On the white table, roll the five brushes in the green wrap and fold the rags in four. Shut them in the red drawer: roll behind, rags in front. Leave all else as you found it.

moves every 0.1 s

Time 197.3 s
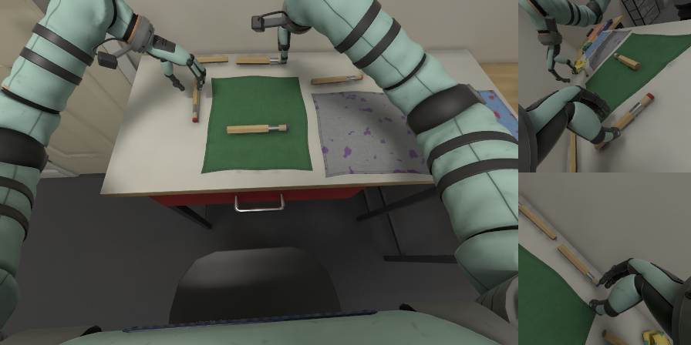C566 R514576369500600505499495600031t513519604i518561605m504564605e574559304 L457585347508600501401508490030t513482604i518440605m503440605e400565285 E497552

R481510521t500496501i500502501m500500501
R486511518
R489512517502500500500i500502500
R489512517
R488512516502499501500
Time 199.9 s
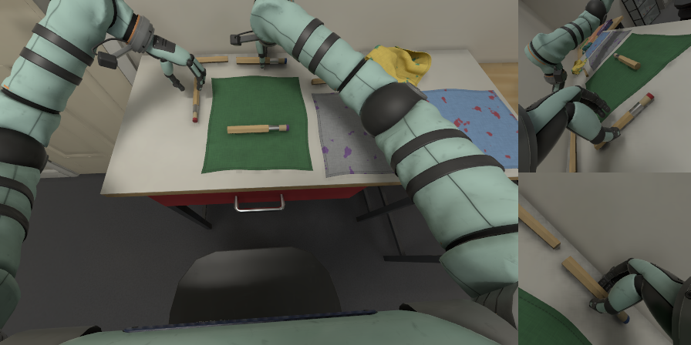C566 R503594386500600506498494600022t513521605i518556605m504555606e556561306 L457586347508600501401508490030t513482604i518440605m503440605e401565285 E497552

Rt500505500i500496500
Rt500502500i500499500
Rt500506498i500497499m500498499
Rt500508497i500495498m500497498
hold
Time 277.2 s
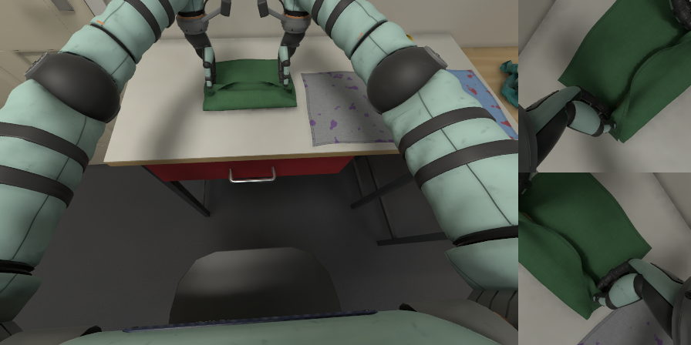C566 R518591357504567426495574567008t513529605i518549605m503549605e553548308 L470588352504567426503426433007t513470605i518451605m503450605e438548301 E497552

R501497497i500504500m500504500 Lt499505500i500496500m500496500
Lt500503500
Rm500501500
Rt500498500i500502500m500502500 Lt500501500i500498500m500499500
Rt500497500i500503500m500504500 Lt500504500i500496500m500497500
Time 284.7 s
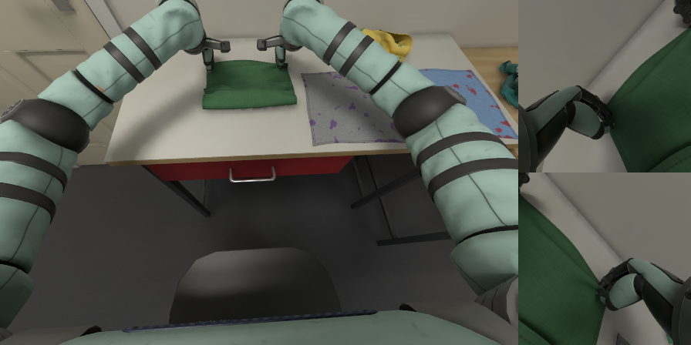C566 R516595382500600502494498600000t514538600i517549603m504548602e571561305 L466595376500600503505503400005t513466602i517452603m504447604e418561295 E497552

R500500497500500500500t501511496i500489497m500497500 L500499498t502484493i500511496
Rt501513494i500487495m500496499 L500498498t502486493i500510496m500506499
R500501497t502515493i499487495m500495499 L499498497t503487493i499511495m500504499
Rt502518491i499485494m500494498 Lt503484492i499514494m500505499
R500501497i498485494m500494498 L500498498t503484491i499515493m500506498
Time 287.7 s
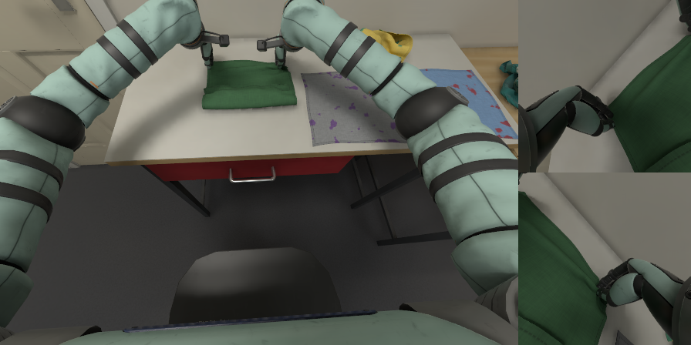C566 R516595381500600502494498600000t512540602i518545605m502544604e572561305 L466591376500600504505504400007t512470604i518450605m503450605e417560295 E497552

Lt501519500i500482500m500483500
Lt500517500i500484500m500484500
hold
Lt500506500
hold
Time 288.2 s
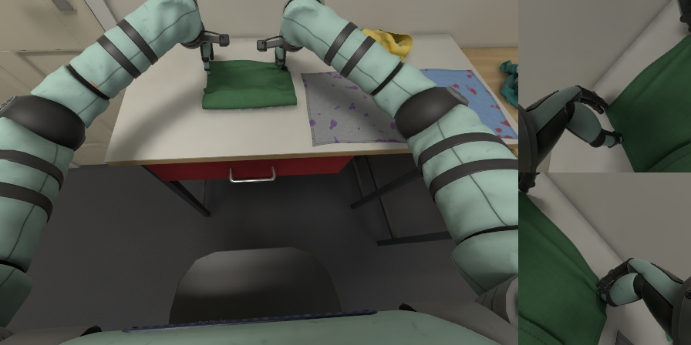C566 R516595381500600502494498600000t512540602i518545605m502544604e572561305 L466590376500600504505504400049t513491604i518430605m503430605e417560296 E497552

hold
hold
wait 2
L501501501t500499500i500501500m500501500
L503504502t500497500i500502500m500502500
L503504502t500494500i500503500
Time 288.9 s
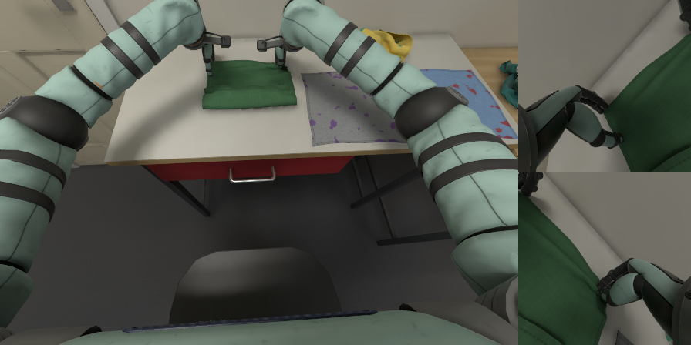C566 R516595381500600502494498600000t512540602i518545605m502544604e572561305 L467592377500600504505504400047t513491604i518431605m503431605e418560296 E497552

L503504502t500498500i500502500
L502503501
L501502499
L500502498499500500500
L501502498
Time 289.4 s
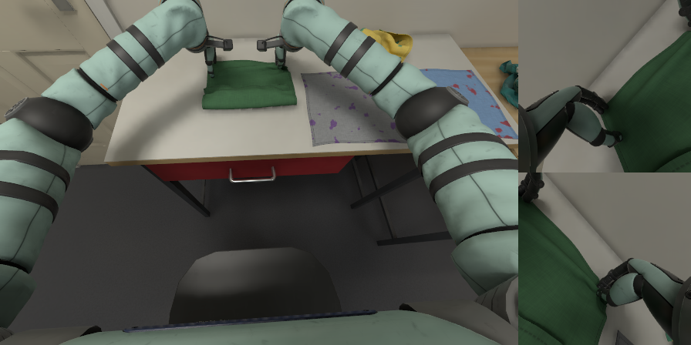C566 R516595381500600502494498600000t512540602i518545605m502544604e572561305 L467594377500600503505503400044t513489604i518432605m503431605e419561296 E497552

L500501499t500501500
L500502499t500499500i500502500m500502500
Lt501495500i500503500
L499502499t501488499i500508499m500504499
L499502499t502479496i500513498m500507498
L500502499t502473493i500517496m500510498
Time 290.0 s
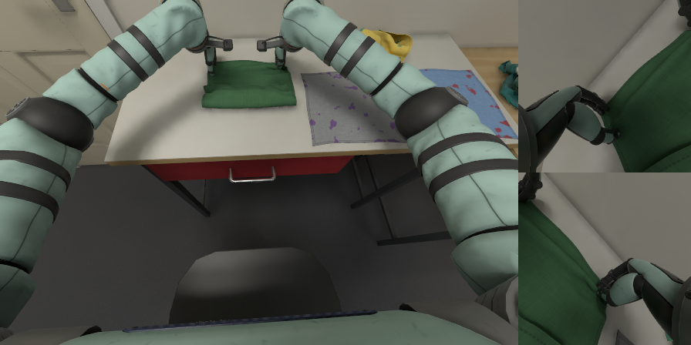C566 R516595381500600502494498600000t512540602i518545605m502544604e572561305 L467594377500600503505503400029t513480603i518440604m503436604e420561296 E497552

L500502499t502481495m500509499
L500500498t500494499i500505499
Lt499504503i500499502m500503501
L499499497t499506503i500498502m500501501
L500500497t499507503i500497502m500499502
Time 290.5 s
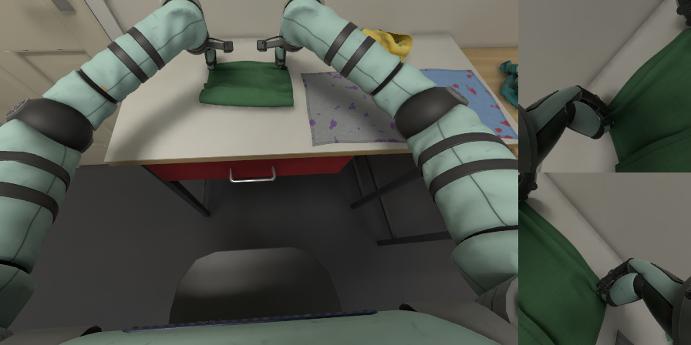C566 R516595381500600502494498600000t512540602i518545605m502544604e572561305 L467595376499600503505503400007t514467602i518449603m503445604e419561296 E497552

L500500497t499510502i500494501m500497501
L500501498500500500500t499512502i500492501m500496501
Lt500512502i500492501m500496501
Lt500511502i500494501m500496501
Lt500511502i500495501
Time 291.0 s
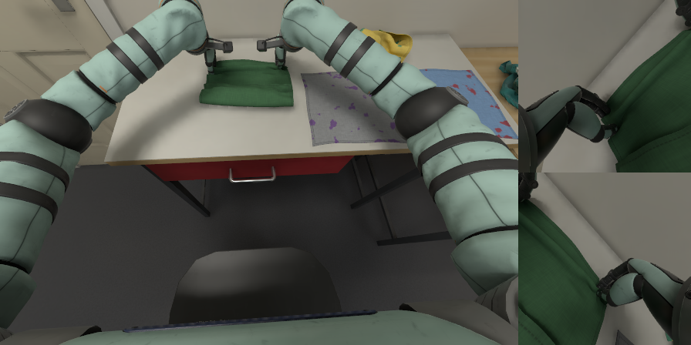C566 R516595381500600502494498600000t512540602i518545605m502544604e572561305 L467594376499600503505503400023t513476604i518441605m503441605e419561296 E497552

Lt500510502
Lt500510501i500500501
Li500502500m500501500
hold
hold
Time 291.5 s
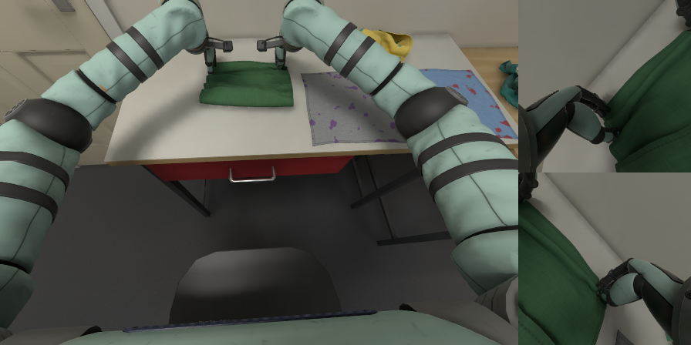C566 R516595381500600502494498600000t512540602i518545605m502544604e572561305 L467594376500600503505503400030t512482604i518440606m503440605e419561296 E497552

hold
Lt500499501i500503500m500502500
Lt501492499i500506499m500503499
L500502499t502481495i500513496m500507498
Lt503473491i499517494m500509497
Lt503475490i499516494m500509497
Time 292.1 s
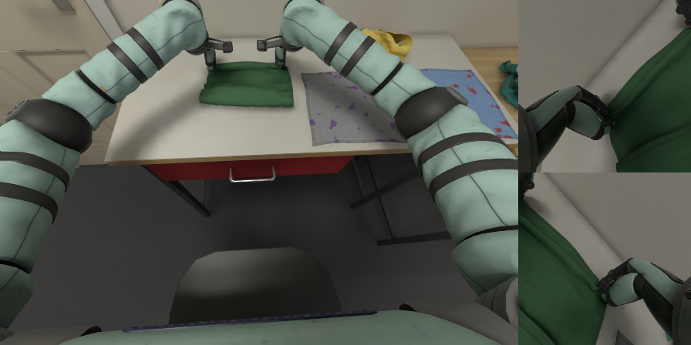C566 R516595381500600502494498600000t512540602i518545605m502544604e572561305 L467595376499600503505503400002t514465600i517453602m503448603e419561296 E497552

Lt501486494i500509497
Lt501490496i500508498m500503500
Lt501494498i500506499m500501501
Lt500495499i500505499
Lt500496499i500504499m500500501
Lt501492497i500507498m500502500
L500500500
Lt501485494i500512496m500504499
Lt502478489i499517493m501507498
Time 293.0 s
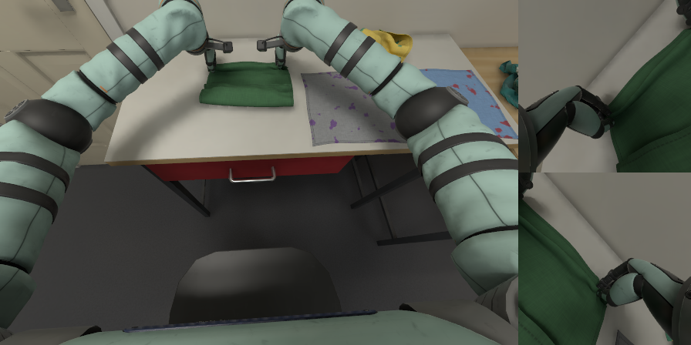C566 R516595381500600502494498600000t512540602i518545605m502544604e572561305 L467595376500600503505503400000t515466602i518454604m503454603e419561296 E497552

Lt503476487i499518491m501507497
Lt502474485i498519490m500507497
L500501500t503473485i498520490m500506497
hold
Lt503473485i499521490m501506498
Lt503472484i498522489m500505498
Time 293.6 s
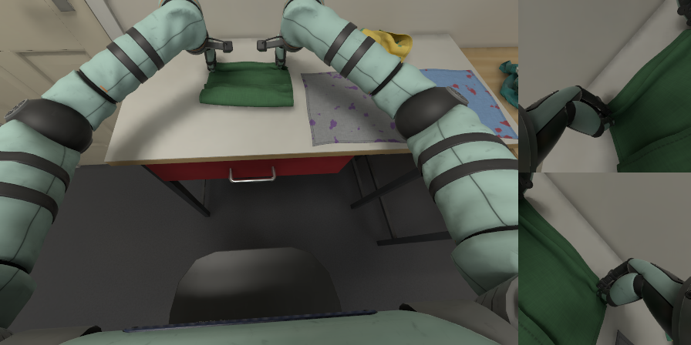C566 R516595381500600502494498600000t512540602i518545605m502544604e572561305 L467594377500600503505504400000t515465602i518454605m504459602e419561296 E497552

Lm500505498
Li498523488m500505497
Lt503471483
hold
Lm501504498
R500497497501501500500 L500498498501500500500
R500493496502501500500 L500495496502501500500
R500489495503501500500 L500491496502502501500m500505498
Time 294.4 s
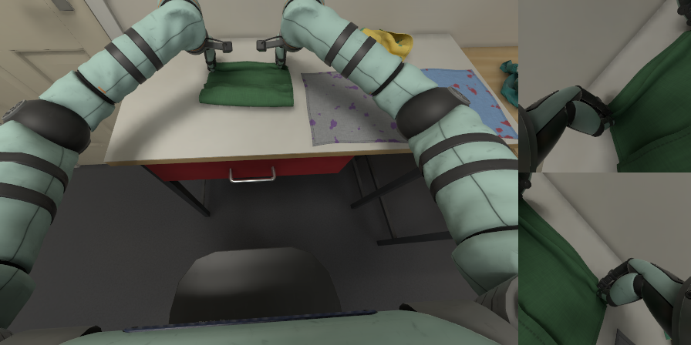C566 R516594380500600503495497600000t512540602i518545605m502544604e573561304 L467594376500600505505505400000t515465603i518454605m505460602e418561295 E497552

R500486494503502500500 L500487495503502501500
R500486493503502500500 L499487495503501500500
R499486494503501500500 L499489495503501500500
R499488493504501500500 L500490494504502500500i498524488e493497498
R499489490505502500500 L499491492506502500500
